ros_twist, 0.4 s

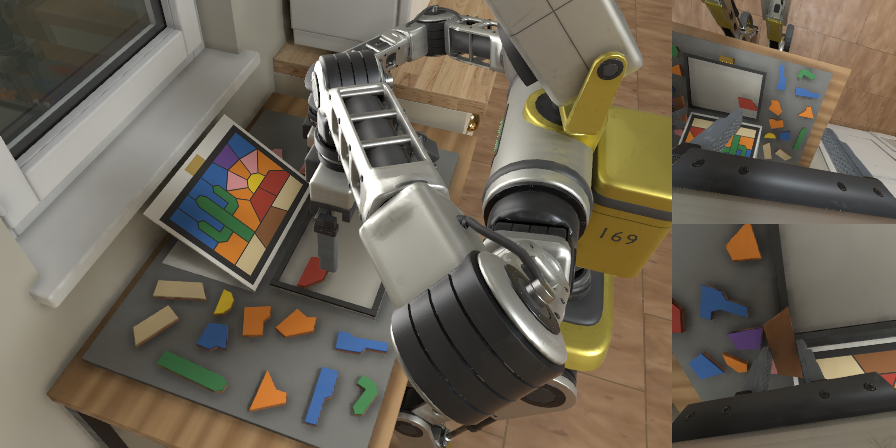R 429 -150 73, 1 0 -100, -8 100 0, 34. L 269 211 330, 0 0 -100, 0 100 0, 110. Base. Camera 132 637 839, 22 -63 -75, -94 -33 0

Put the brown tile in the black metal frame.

right_twist: {linear: {x: -0.017, y: 0.045, z: -0.004}, angular: {x: 0.02, y: 0.01, z: -0.73}}
right_gripper: {position: 0.032}
left_twist: {linear: {x: 0.000, y: 0.000, z: 0.000}, angular: {x: 0.00, y: 0.00, z: 0.00}}
left_gripper: {position: 0.110}
cmd_vel: {linear: {x: 0.000, y: 0.000}, angular: {z: 0.000}}
